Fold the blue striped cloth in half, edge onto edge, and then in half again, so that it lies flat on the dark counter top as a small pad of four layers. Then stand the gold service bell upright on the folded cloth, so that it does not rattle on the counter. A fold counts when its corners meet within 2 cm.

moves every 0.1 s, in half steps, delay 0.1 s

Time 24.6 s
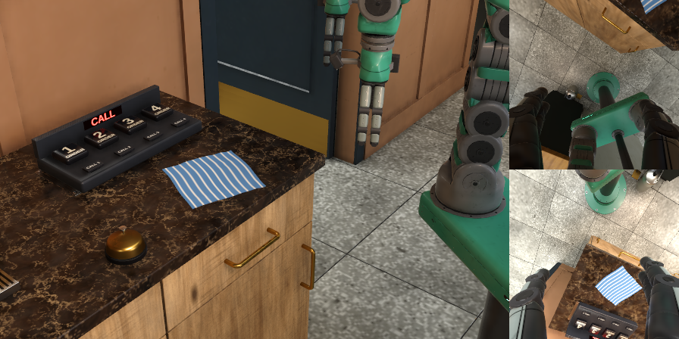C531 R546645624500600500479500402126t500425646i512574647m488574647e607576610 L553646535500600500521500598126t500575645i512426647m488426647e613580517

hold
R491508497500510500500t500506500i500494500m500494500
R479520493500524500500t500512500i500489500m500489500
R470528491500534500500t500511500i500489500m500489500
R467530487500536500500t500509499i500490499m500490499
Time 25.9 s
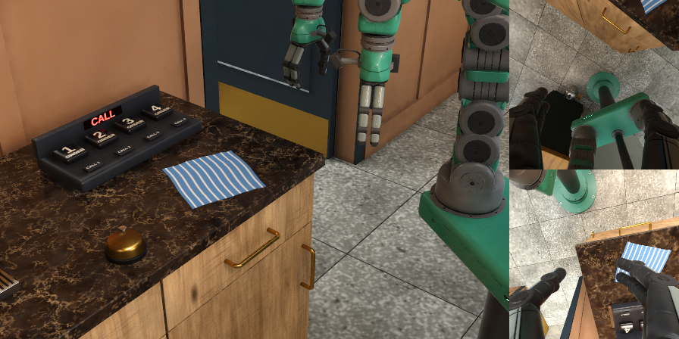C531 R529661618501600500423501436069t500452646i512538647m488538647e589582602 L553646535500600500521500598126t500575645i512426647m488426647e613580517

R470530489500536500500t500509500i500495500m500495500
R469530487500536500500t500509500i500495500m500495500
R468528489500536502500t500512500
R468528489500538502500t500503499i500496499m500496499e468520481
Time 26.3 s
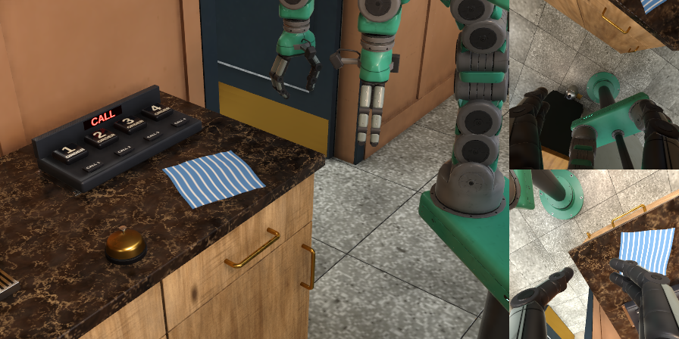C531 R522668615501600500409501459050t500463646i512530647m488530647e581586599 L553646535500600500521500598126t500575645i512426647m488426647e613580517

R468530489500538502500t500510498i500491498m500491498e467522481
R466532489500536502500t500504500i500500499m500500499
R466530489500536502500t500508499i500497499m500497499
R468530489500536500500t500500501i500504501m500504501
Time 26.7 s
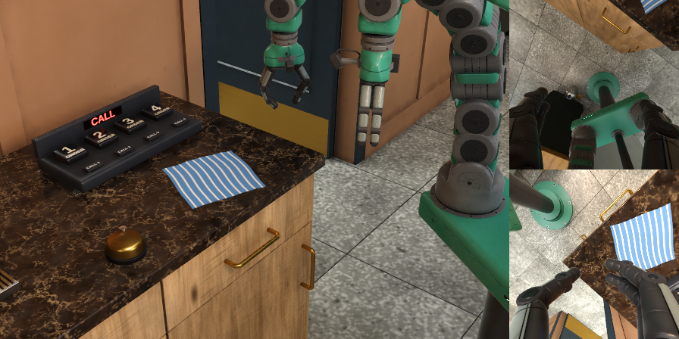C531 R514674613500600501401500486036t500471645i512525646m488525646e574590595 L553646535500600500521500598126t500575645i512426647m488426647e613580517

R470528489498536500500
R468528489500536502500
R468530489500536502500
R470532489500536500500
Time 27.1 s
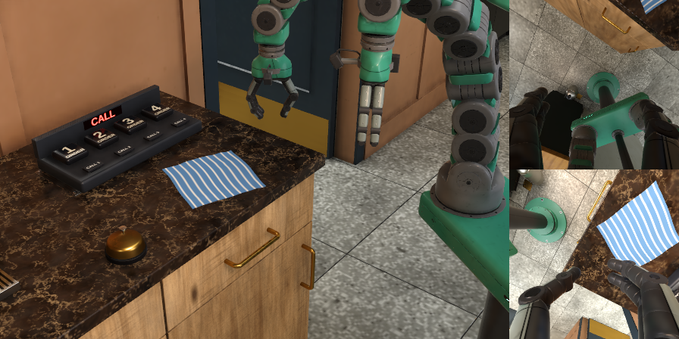C531 R507680611500600501401500513039t500472646i512527646m488527646e567595594 L553646535500600500521500598126t500575645i512426647m488426647e613580517

R470532489500538500500
R468530489500538502500
R470528489498536502500
R470526489498536502500
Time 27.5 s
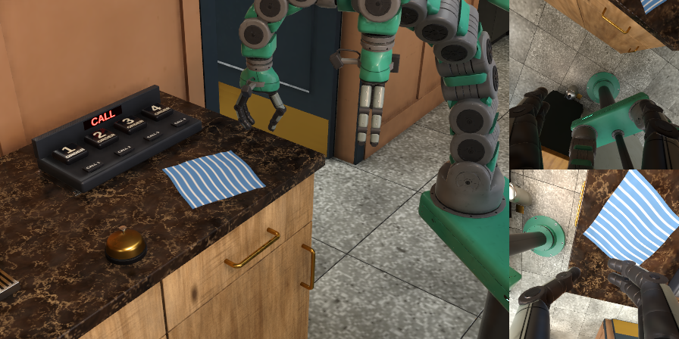C531 R500687608501600500409500541039t500471646i512528646m488528646e559600592 L553646535500600500521500598126t500575645i512426647m488426647e613580517

R470526491500536502500
R470526491500536502500
R464532488500536500500
R455542485500536500500
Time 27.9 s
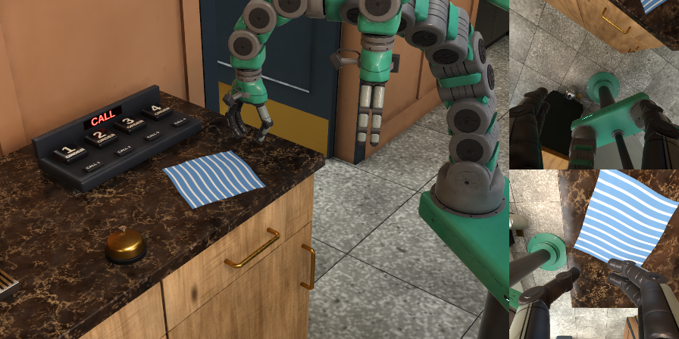C531 R494693606500600500423500564039t500471646i512528646m488528646e554605592 L553646535500600500521500598126t500575645i512426647m488426647e613580517

R449546484500536502500
R448546482500536502500
R452542481498534502500
R459536484498530502500
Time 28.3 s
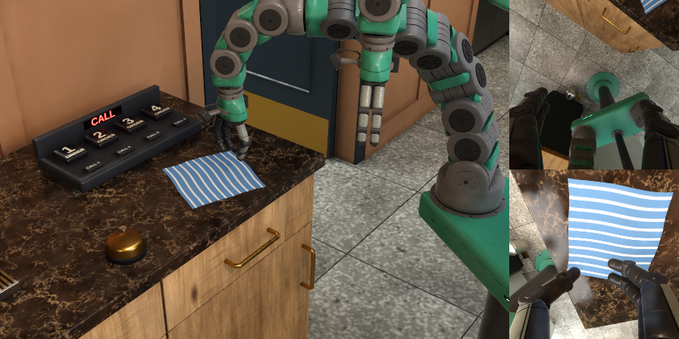C531 R483702602501600500443500582039t500471646i512528646m488528646e543613593 L553646535500600500521500598126t500575645i512426647m488426647e613580517

R472526492500522502500
R487512496
hold
hold
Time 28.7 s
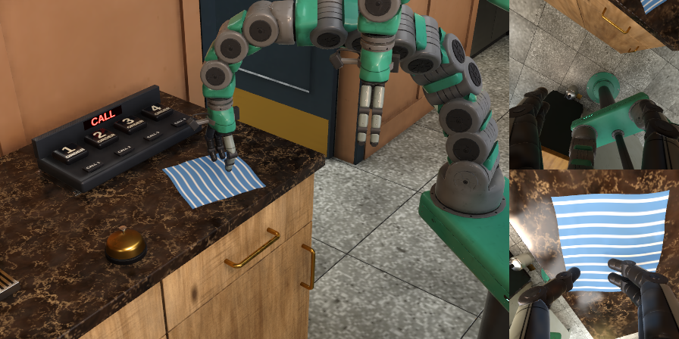C531 R478707601500600500454500589039t500471646i512528646m488528646e538618594 L553646535500600500521500598126t500575645i512426647m488426647e613580517

R500502500
R498526500
R494548503
R494550503
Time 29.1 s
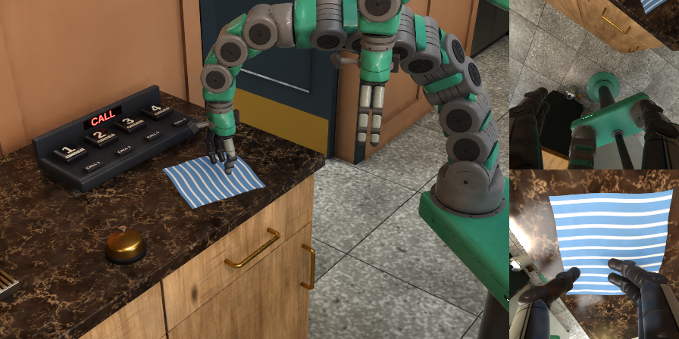C531 R478711601500600500454500589039t500471646i512528646m488528646e537619594 L553646535500600500521500598126t500575645i512426647m488426647e613580517

R496540501
R500528500
R502520500
hold
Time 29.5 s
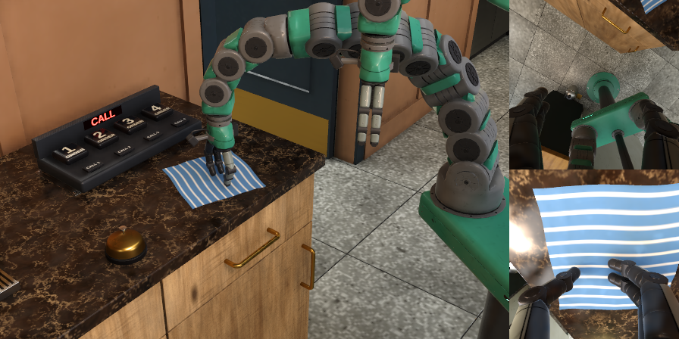C531 R477718601500600500453500589039t500471646i512528646m488528646e535624594 L553646535500600500521500598126t500575645i512426647m488426647e613580517

hold
hold
R500504500
R500506500
hold
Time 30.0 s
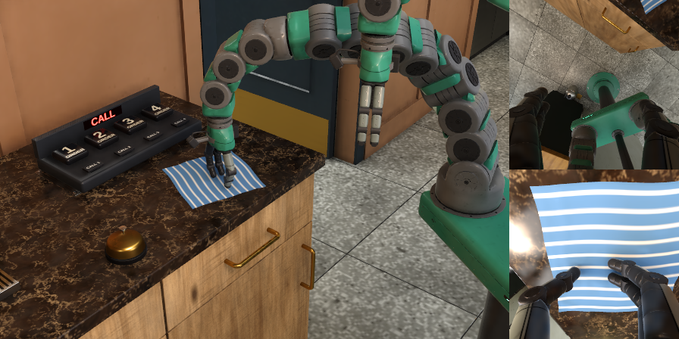C531 R477719601500600500453500589039t500471646i512528646m488528646e535624594 L553646535500600500521500598126t500575645i512426647m488426647e613580517

R498504500
Rt500499500
R500504500m500501500
R502504500500498500500i500501500
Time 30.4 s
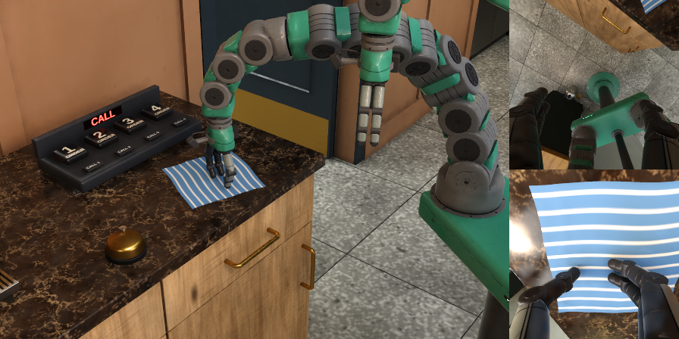C531 R477720601500600500453500589039t500471646i512527646m488527646e535625594 L553646535500600500521500598126t500575645i512426647m488426647e613580517

R508504499500486500500e509504492
R516504497500472500500t500499500e514502488
R522504496500464500500
R523504494500464500500i500500501
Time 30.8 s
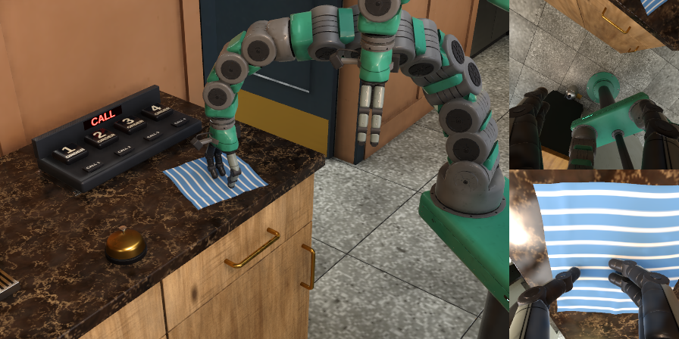C531 R479720601500600500442500581040t500472645i512529646m488528646e536625592 L553646535500600500521500598126t500575645i512426647m488426647e613580517

R521504494500464500500
R520504497500466498500m500500501
R514504498500478498500t500498500
Ri500499500
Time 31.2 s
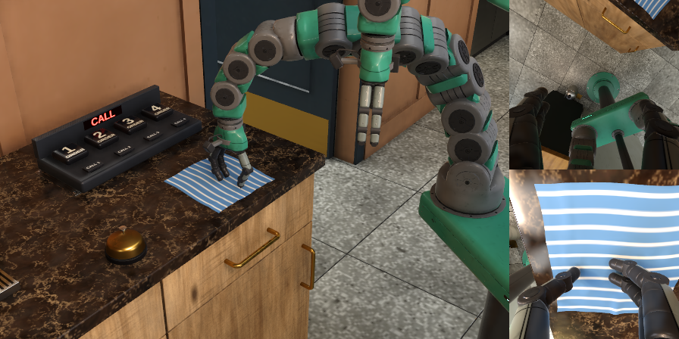C531 R483720600499600500424500565041t500471645i512529647m488529647e540622589 L553646535500600500521500598126t500575645i512426647m488426647e613580517

Rt500499500i500498500m500499500
Rt500501500
R498502498m500498500
R478490489500502498500t500504499i500496499m500496499
R456480477500504498500t500506499i500495499m500494499
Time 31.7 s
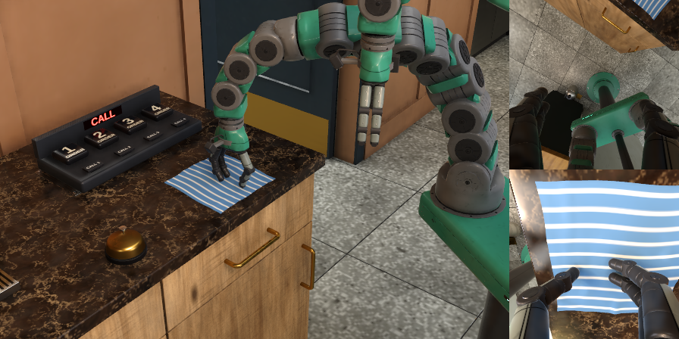C531 R484719600500600500423500564041t500470645i512528647m488529647e540622589 L553646535500600500521500598126t500575645i512426647m488426647e613580517

R438486468500504500500t500499500i500501500m500501500
R430494467498506500500
R430504467498506502500t500497501
R441508473498506502500i500501500
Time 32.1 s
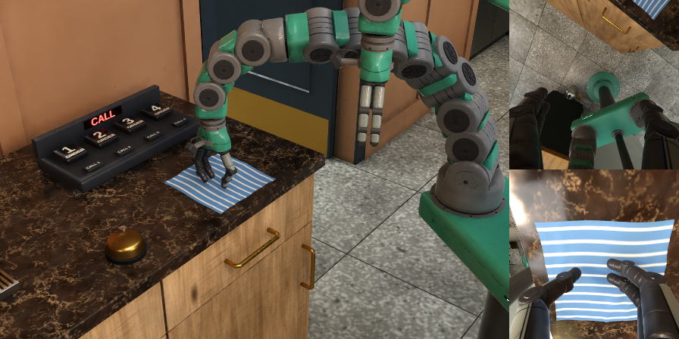C531 R472717593501600501425500566038t500472645i512527646m488527646e531627593 L553646535500600500521500598126t500575645i512426647m488426647e613580517

R465514483
R487518494
R497512496
hold
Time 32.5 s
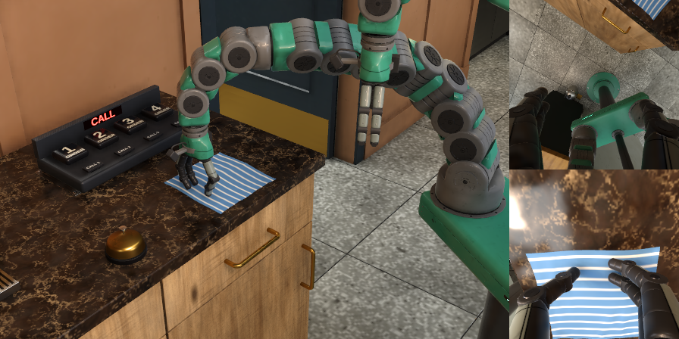C531 R464719590500600500427500568040t500471646i512528647m488528647e524633596 L553646535500600500521500598126t500575645i512426647m488426647e613580517

hold
R498502500
Rt500503500i500498500m500498500 L496502501500502500500t500497500i500503500m500503500
R500502500t500505500i500496500m500495500 L476510502499514504500t500492500i500509500m500509500
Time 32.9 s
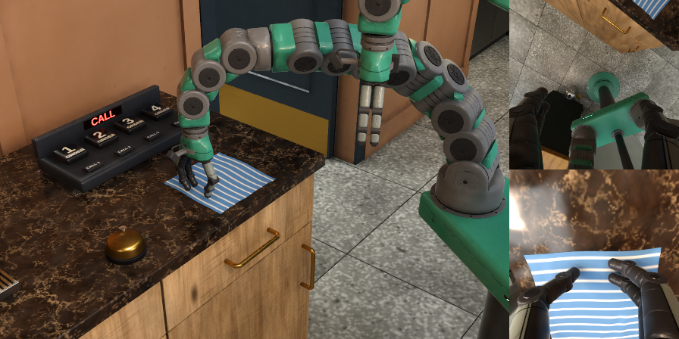C531 R463720590500600500427500568039t500471646i512527646m488528646e524633596 L553646535500600500521500598126t500575645i512426647m488426647e613580517

Rt500505500i500496500 L452520506496526511500t500488500i500512500m500512500
Rt500505500i500496500m500496500 L440526508494532515500t500489500i500511500m500511500
Rt500505500i500496500m500496500 L440526506494534515500t500492500i500511500m500511500
Rt500505500i500496500m500496500 L442524505496534515500t500494500i500511500m500511500
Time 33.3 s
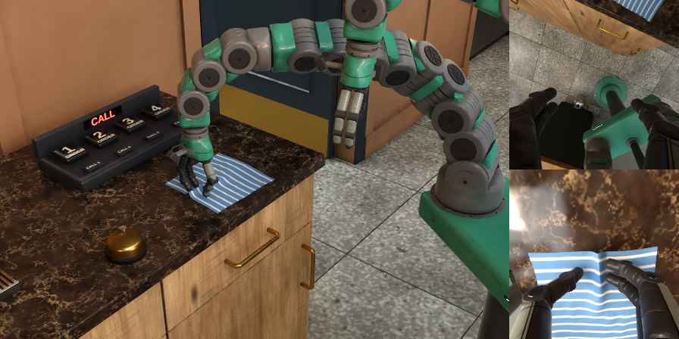C531 R464720590500600500427500568029t500477646i512523646m488523646e524633596 L543651536493600498539505592105t500562646i512440647m488440647e608583519

Rt500505500i500496500m500496500 L440524506496534515500t500495500i500511500m500511500
Rt500505500i500496500m500496500 L440524508494534515500t500494500i500511500m500511500
Rt500505500i500496500m500496500 L440524508495534517500t500493500i500511500m500511500
Rt500505500i500496500m500496500 L440524506497534517500t500492500i500511500m500511500
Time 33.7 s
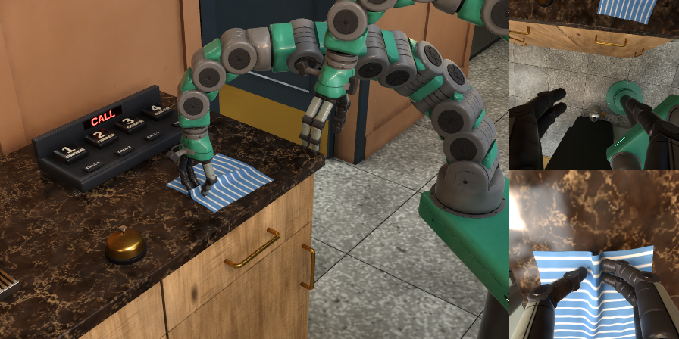C531 R464720590500600500427500568019t500483646i512518646m488519646e524633596 L530656538483599497560513579085t500555646i512453647m488453647e603586521

Rt500505500i500496500m500496500 L438524506497534517500t500491500i500512500m500512500
Rt500505500i500496500m500496500 L440524506497534517500t500491500i500512500m500512500
Rt500505500i500496500m500496500 L440524506497534517500t500491500i500512500m500512500
Rt500505500i500496500m500496500 L440524506496534515500t500491500i500505500m500505500
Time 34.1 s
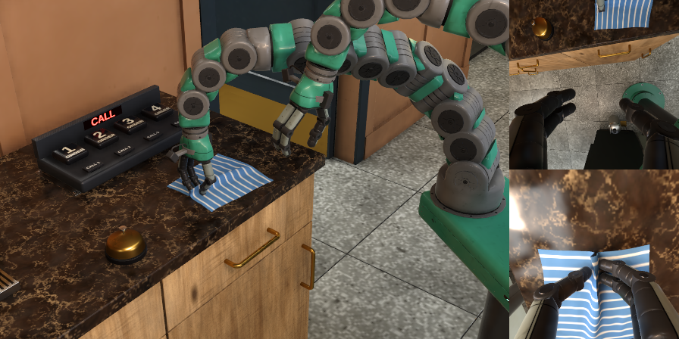C531 R464720590500600500427500568008t500489645i512514646m488514646e524633596 L517662539473596500576521562060t500544646i512467647m488467647e597590521

Rt500505500i500496500m500496500 L440524506494534515500t500490500i500505500m500505500
Rt500505500i500496500m500496500 L440526504495534517500t500488500
Rt500505500i500496500m500496500 L440526506497534517500t500498499i500503499m500503499
Rt500505500i500496500m500496500 L440526506496534515500t500496499i500505499m500505499
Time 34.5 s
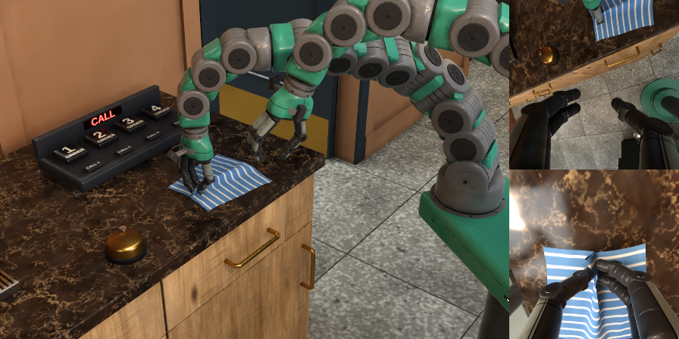C531 R464720590500600500427500568000t500495645i512509646m488510646e524633596 L504667540464593504586531540042t500532646i512473647m488473647e590595520

Ri500496500m500495500 L440526504496534515500t500496500i500501500m500501500
Rt500501500i500495500m500495500 L440526504497534517500t500495500i500502500m500502500
Rt500501499i500494499m500494499 L440524506497534517500t500499500i500498500m500498500
Ri500493499m500493499 L440524506495534517500t500499500
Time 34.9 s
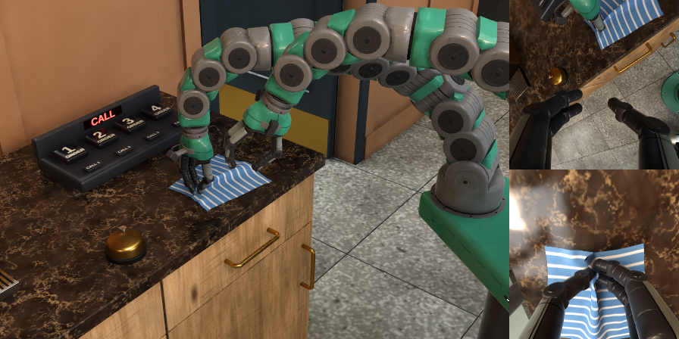C531 R463719590500600500427500568000t500495647i512508648m488509648e524633596 L491673542457590511590541517036t500528646i512476646m488476646e582601517

Ri500493499m500493499 L440526504494534515500t500499500
Rt500505498i500497499m500497499 L438524504496534515500
Rt500510496i500495497m500495497 L438522504497534517500
Rt500513494i500492496m500492496 L438524504497534517500
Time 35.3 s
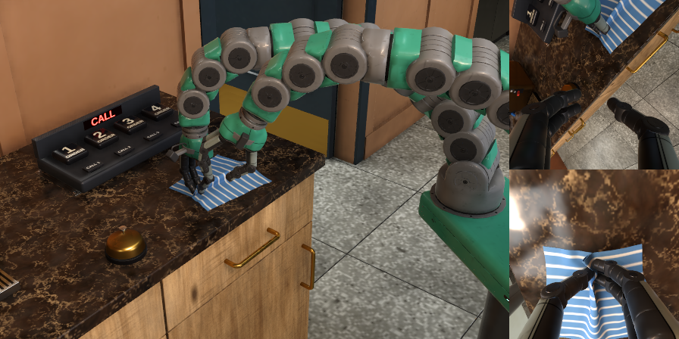C531 R463719590500600500427500568000t500493647i512506648m488507648e524633596 L478679543453586520587549493037t500527646i512474646m488474646e573609515

Rt500513494 L438528506497534517500
L438524504497532517500
L440524504495532517500
L438526504495534517500
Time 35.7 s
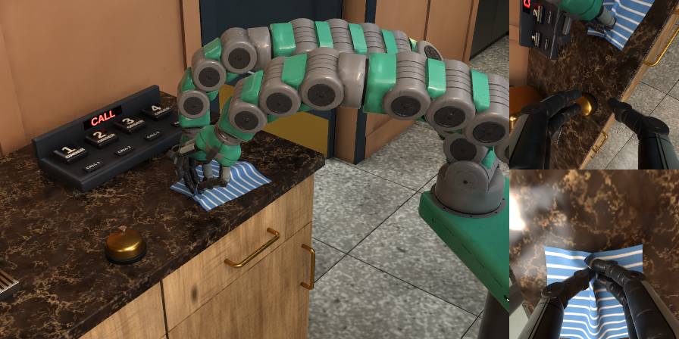C531 R463719590500600500427500568000t500495646i512506647m488507647e524633596 L465684544451582529577557471037t500527646i512474646m488474646e563619513

L438524504497534517500
L436526502496532515500
L440522504496530515500e443566499
L462514502498520511500e466534489
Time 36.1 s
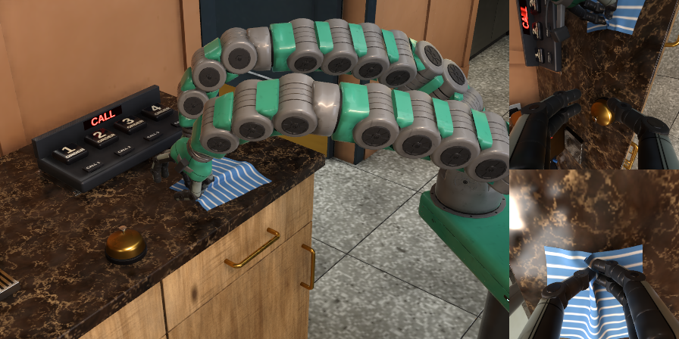C531 R463719590500600500427500568000t500495646i512506647m488507647e524633596 L452690546452578539561562451037t500527646i512474646m488474646e551634515

Le490508491
hold
L498498500
L499500504
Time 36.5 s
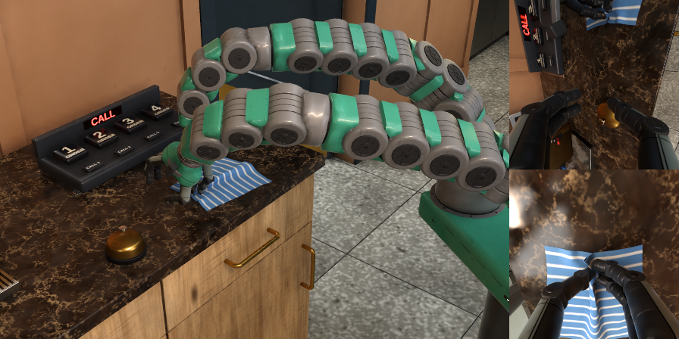C531 R464719590500600500427500568000t500495646i512506647m488507647e524633596 L449691546452577541556564447037t500527646i512474646m488474646e546639514

R500500500t500503497i500499498m500499498 L506510525501502496500
R500498500t500487499i500513499m500512499 L512518551503502491500
R500494500t500478499i500518499m500519499 L514522563502502489500
R500492500t500478500i500521500m500520500 L516524562502504489500
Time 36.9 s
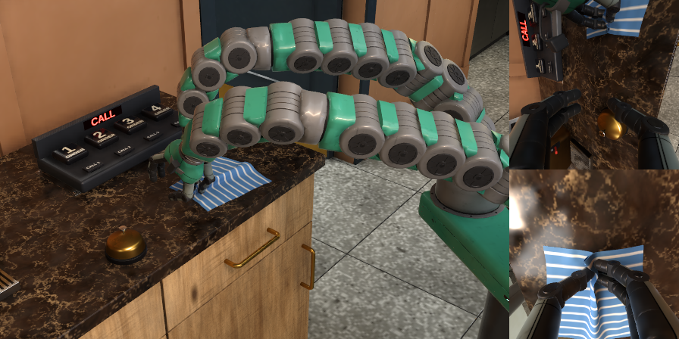C531 R464719590500600500427500568006t500489645i512511646m488512646e524633596 L450693553455578543558562448037t500527646i512474646m488474646e545640517

R505490505t500485500 L516526562504504487500
R512490514 L517524564504504487500
R525494528 L517524564502504489500
R539498542 L516524562502504489500
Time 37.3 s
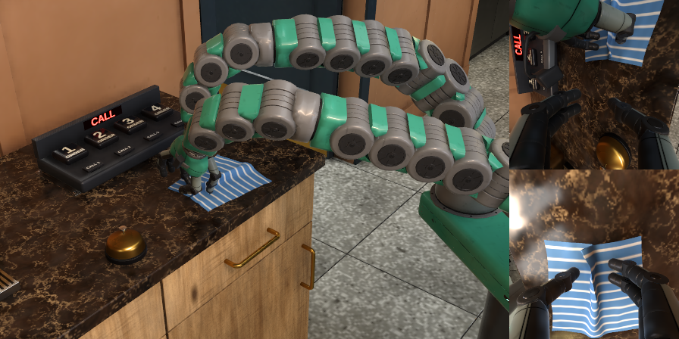C531 R465717592500600500427500568041t500470646i512528646m488528646e526631596 L454699567463581546562558447037t500527646i512474646m488474646e542645524

R549496551 L516528560504504487500
R556498558 L518530560504504489500
R554498560 L519532556503504491500
R554498560502498498500e535480506 L521536551503502491500
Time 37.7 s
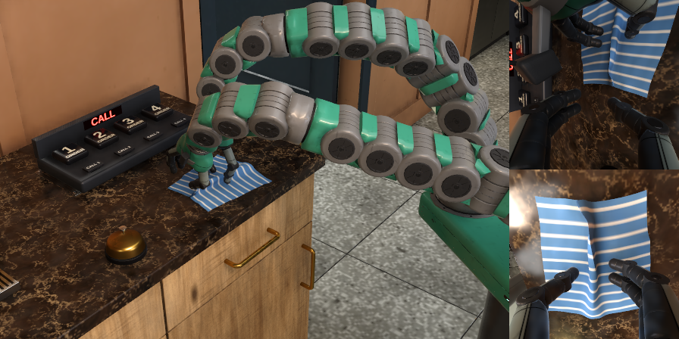C531 R476717603499600499427500568042t500469646i512529646m488529646e534624596 L458705580471583548565554446037t500527646i512474646m488474646e540652532

R551502554e531488505 L516538538
R542504546 L516534524
R525512528 L514530514
R510516511 L512522512
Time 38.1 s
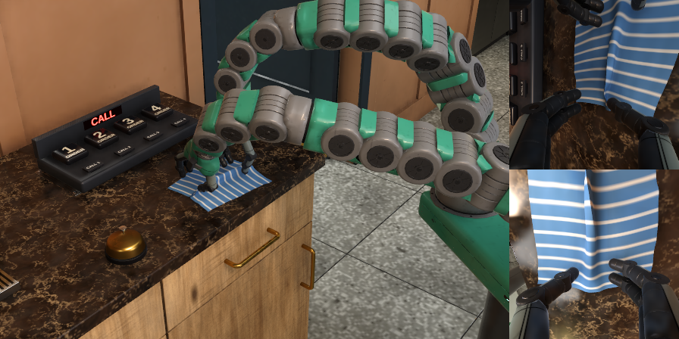C531 R486718614500600499426500568042t500469646i512529646m488529646e540620597 L462713587474583549567552447037t500527646i512474646m488474646e541654536

R504512501 L508518511
L508514509
hold
Rm500500501 L502504502
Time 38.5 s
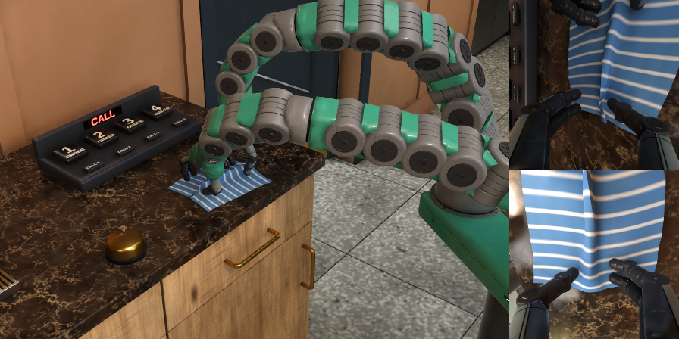C531 R487720614500600500426500567042t500469645i512529646m488529646e540621597 L464716589474583549566552447037t500527646i512474646m488474646e542652537

Ri500500501
hold
Rt500503500i500498500m500497500 Lt500497500i500502500m500502500
Rt500505500i500495500m500495500 L500502500t500495500i500504500m500504500
Rt500505500i500495500m500495500 Lt500495500i500504500m500504500
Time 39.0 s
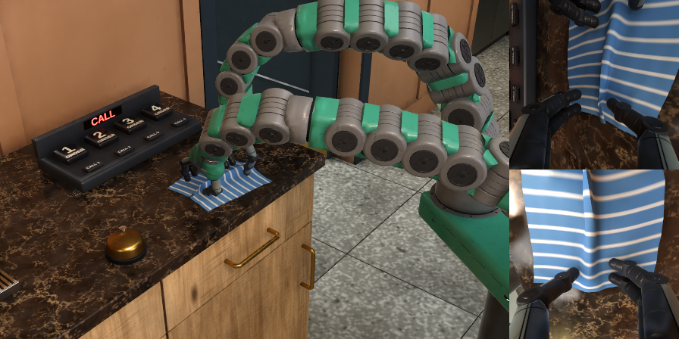C531 R487719614500600500426500567040t500471645i512529647m488528647e540621597 L464716589474583549566552447034t500526645i512475646m488475646e543652537

Rt500505500i500495500m500495500 L500504500t500495500i500504500m500504500
Rt500505500i500495500m500495500 L500504500t500495500i500504500m500504500
Rt500505500i500495500m500495500 L500504500t500495500i500504500m500504500
Rt500505500i500495500m500495500 Lt500495500i500504500m500504500
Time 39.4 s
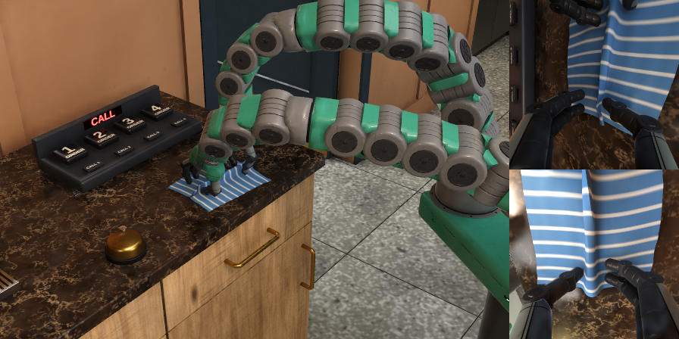C531 R487720614500600500426500567028t500477645i512523647m488522647e540621597 L464717589474583549566552447023t500519645i512479646m488479646e542652537

Rt500505500i500495500m500495500 L500504500t500495500i500504500m500504500
Rt500505500i500495500m500495500 L500504500t500495500i500504500m500504500
Rt500505500i500495500m500495500 L500504500t500495500i500504500m500504500
Rt500505500i500495500m500495500 Lt500495500i500504500m500504500
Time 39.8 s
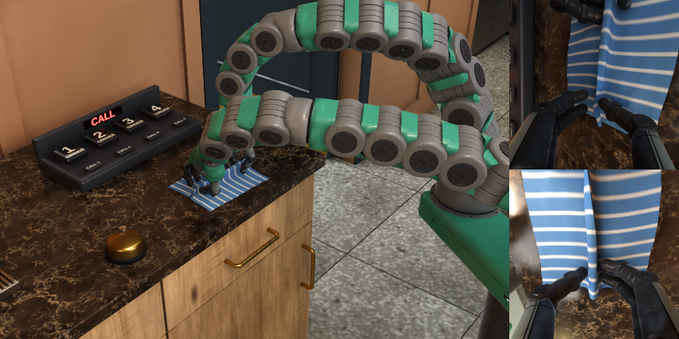C531 R487720614500600500426500567016t500483645i512517646m488516646e540621597 L464718589474583549566552447012t500513645i512484646m488484646e542652537

Rt500505500i500495500m500495500 L498504500t500495500i500504500m500504500
Rt500505500i500495500m500495500 Lt500495500i500504500m500504500
Rt500505500i500495500m500495500 L500502500t500495500i500504500m500504500
Rt500505500i500495500m500495500 Lt500495500i500504500m500504500
